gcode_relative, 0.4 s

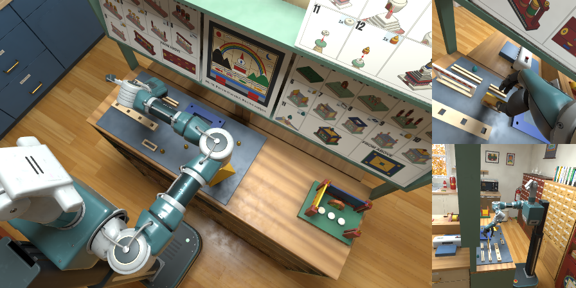R 502 198 133, -1 17 -99, 100 5 -1, 26, tips 15 26 125, 24 67 126, 6 67 126, -10 40 66, -21 39 59. Base. Camera 183 -367 1027, 30 26 -92, 57 -82 -5

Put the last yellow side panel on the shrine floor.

G91 G1 X0.7 Y0.6 Z-5.4
